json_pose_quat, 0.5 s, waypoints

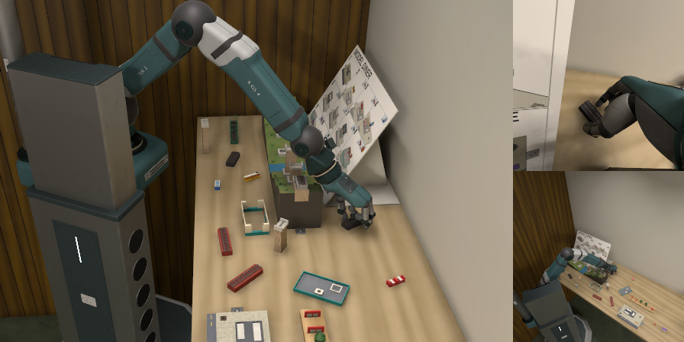R 101 -626 16, 20 -5 -98, -23 -97 0, 26, tips 15 18 124, 15 75 125, 6 43 75. Base. Camera -1026 -845 867, 78 33 -54, 39 -92 1
{"arm": {"position": [0.101, -0.626, 0.016], "rotation": [0.012, 0.988, -0.117, 0.101], "gripper": 0.026, "thumb": [0.015, 0.018, 0.124], "index": [0.015, 0.075, 0.125], "middle": [0.006, 0.043, 0.075]}, "base": [0.000, 0.000, 0.000]}

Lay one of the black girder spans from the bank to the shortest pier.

{"arm": {"rotation": [0.014, 0.989, -0.118, 0.093], "gripper": 0.016, "thumb": [0.015, 0.025, 0.124], "index": [0.015, 0.067, 0.125]}}
